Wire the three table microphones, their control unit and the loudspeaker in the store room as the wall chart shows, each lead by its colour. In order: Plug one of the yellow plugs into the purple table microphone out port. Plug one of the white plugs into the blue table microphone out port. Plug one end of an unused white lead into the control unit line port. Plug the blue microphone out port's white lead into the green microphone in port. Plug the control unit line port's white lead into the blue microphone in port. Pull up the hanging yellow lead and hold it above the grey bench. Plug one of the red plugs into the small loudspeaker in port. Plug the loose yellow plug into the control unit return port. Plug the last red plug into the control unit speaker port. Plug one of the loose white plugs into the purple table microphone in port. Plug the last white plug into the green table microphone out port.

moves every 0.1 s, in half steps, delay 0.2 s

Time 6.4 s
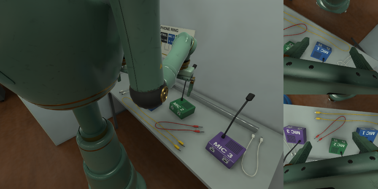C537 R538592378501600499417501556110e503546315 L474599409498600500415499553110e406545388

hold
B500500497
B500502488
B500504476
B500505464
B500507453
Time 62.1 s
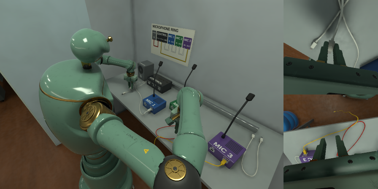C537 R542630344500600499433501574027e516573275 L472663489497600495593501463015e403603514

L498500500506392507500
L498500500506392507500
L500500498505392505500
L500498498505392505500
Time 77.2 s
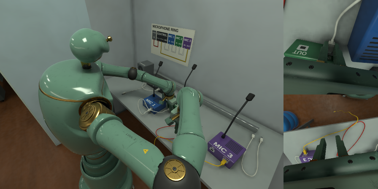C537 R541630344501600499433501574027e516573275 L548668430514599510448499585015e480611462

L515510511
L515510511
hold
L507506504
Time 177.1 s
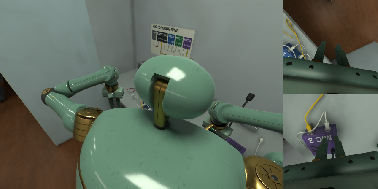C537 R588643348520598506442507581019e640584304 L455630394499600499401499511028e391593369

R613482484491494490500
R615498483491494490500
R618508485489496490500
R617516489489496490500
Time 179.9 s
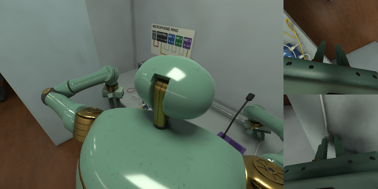C537 R674674367547586481436548560019e636603309 L455630394499600499401499511028e391593369

R512510489
R510512489505500505500
R507510494511500512500
R503510497517500521500
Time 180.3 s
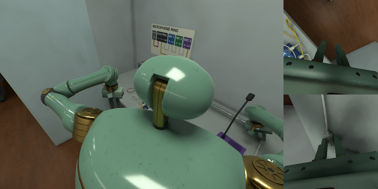C537 R675674366548586481436549560020e636603308 L455630394499600499401499511028e391593369

R503508497523500527496
R503510497525500529500e514492462
R503508497525500529500
R501510498525500529500
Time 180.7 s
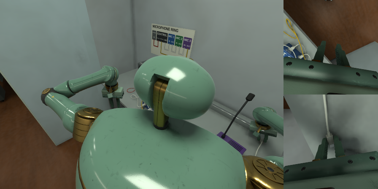C537 R676675365535593492431532565016e639603302 L455630394499600499401499511028e391593369

R501510498522500526500
R501508498514500515500
R501506498505500505492
R501506498500500502492
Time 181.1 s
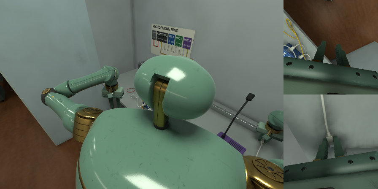C537 R676676365515598510427505568016e641602295 L455630394499600499401499511028e391593369

R501506498498500500492
hold
hold
hold
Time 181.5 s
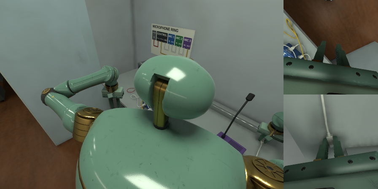C537 R676676365513598512427501568015e641602294 L455630394499600499401499511028e391593369

R489472490
R475438479
R458416469500502500500
R441416460500504502500
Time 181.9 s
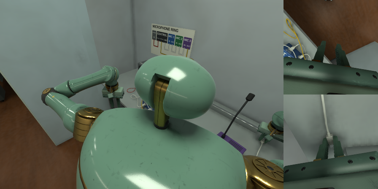C537 R676674364513598512427502568015e642601292 L455630394499600499401499511028e391593369

R429424453500506502500
R424440446499506502500
R415454438495506505500
R411466435492506508500
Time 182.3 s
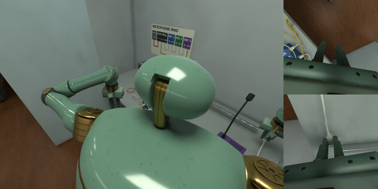C537 R662655355514598512429501570015e644594278 L455630394499600499401499511028e391593369

R406480434488504511500
R402490435487504513500
R397496440487506515500
R393498447487506515500
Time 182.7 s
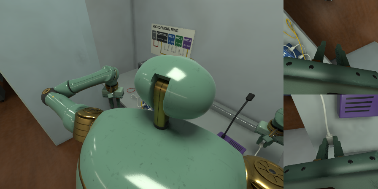C537 R643649342509599506432502573015e643590265 L455630394499600499401499511028e391593369

R389498456485504516500
R385496467483504516500
R382496481487506513500
R385498492490506511500e508504558
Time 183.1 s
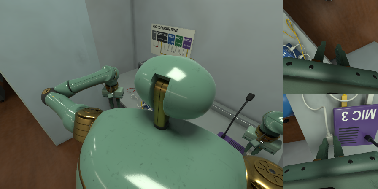C537 R620649331499600497434502575015e643589262 L455630394499600499401499511028e391593369

R387502510495504505500
R394504529502504500500
R399504544507506494500
R407504557510506491500
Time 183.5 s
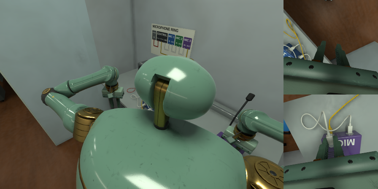C537 R596649332494599492437503578015e644591274 L455630394499600499401499511028e391593369

R414506570510504489500
R420510579510504489500
R428512585512504489500
R435512589513504487500
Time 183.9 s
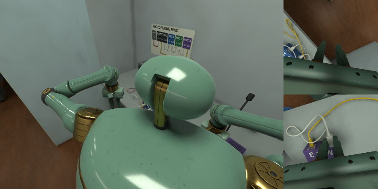C537 R577651345501600497440503580015e640593303 L455630394499600499401499511028e391593369

R442514594513506487500
R448518601513506487500
R456522603510504489500
R463524605509504494500
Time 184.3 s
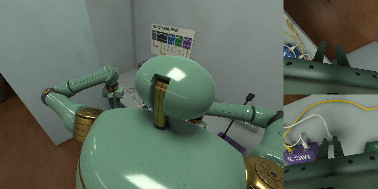C537 R564654365511599505444502583015e626593328 L455630394499600499401499511028e391593369

R470526606505504497500e435534546
R476530606504506499500
R482532605
R486532604504504499500
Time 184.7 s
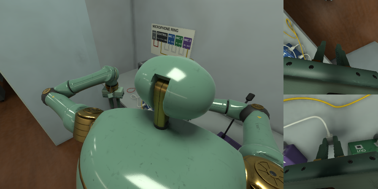C537 R557659384516598507447502585015e610597341 L455630394499600499401499511028e391593369

R488530595504504499500
R488526581504504501500
R493514547504502501500
hold
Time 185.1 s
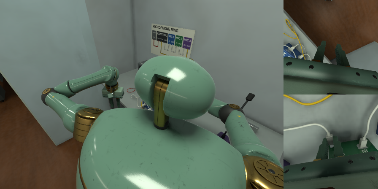C537 R553667408516598507450502587015e595604349 L455630394499600499401499511028e391593369

hold
hold
hold
hold
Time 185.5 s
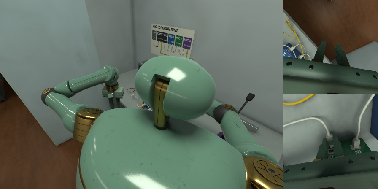C537 R552669412516598509451501587015e590605350 L455630394499600499401499511028e391593369

hold
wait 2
R512496497
R522496497500502502500
R520496499
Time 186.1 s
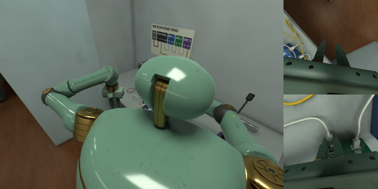C537 R553669412516598508450501587015e590605350 L455630394499600499401499511028e391593369

R513498503
R510498506
R510498506
R512500505
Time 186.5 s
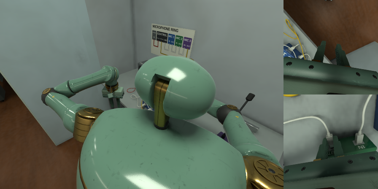C537 R557668412515598508451500587015e593605349 L455630394499600499401499511028e391593369

R514502507
R514504507
R514508507
R516508508
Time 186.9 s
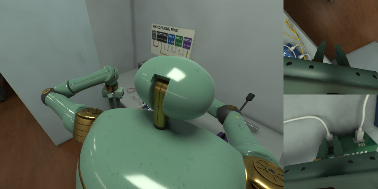C537 R558668413515599508451500587015e593605349 L455630394499600499401499511028e391593369

R518508508
R516508508
R512506505
R507502503
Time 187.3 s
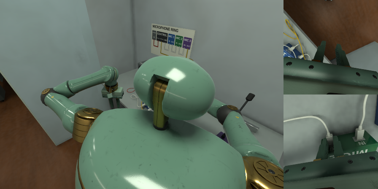C537 R559668414515599508451500587015e593605349 L455630394499600499401499511028e391593369

R502498500
R497498497
R495498497
hold
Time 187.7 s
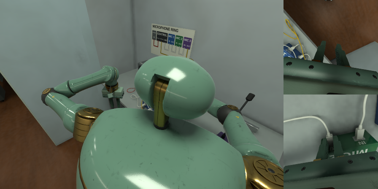C537 R560668414515599508451500587015e593605349 L455630394499600499401499511028e391593369

hold
R495496497500500500515
R495496495500500500512
hold
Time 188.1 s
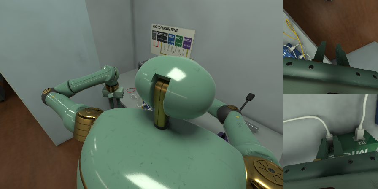C537 R560668414516598509451500587015e593605349 L455630394499600499401499511028e391593369

R500500498
R498478490498498500500
R487436470498496500500
R473410455498496500523
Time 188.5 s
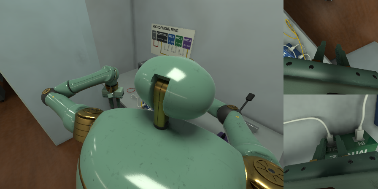C537 R559668413516598508451500587027e593605349 L455630394499600499401499511028e391593369

R458410444497498503500
R446418437495500505500
R439430432
R435438425495500505500
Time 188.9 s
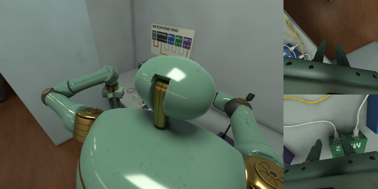C537 R552650404514599508449500586050e598595349 L455630394499600499401499511028e391593369

R434446421493500506500
R436452423495500505500
R442458429495500505500e482436500
R461472448e483442498
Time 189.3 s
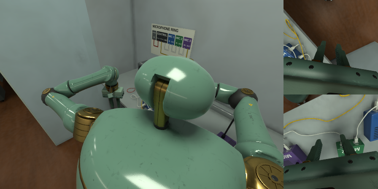C537 R540639390511599505449501586050e598583349 L455630394499600499401499511028e391593369

R481486474
hold
hold
hold
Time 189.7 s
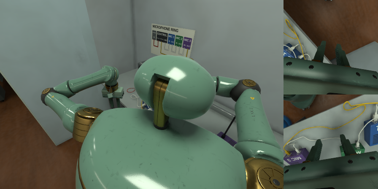C537 R531633379509600504449501586050e595572349 L455630394499600499401499511028e391593369

hold
hold
R500498498
hold
hold
R498498500
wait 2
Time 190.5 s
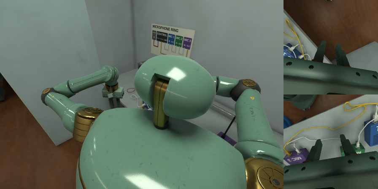C537 R531632379508600503449501586050e595572349 L455630394499600499401499511028e391593369

hold
hold
hold
hold
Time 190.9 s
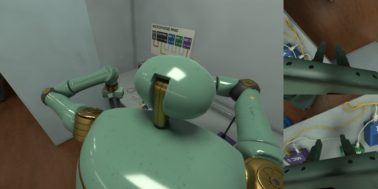C537 R531632379508600503449501586050e594572349 L455630394499600499401499511028e391593369

hold
hold
hold
hold
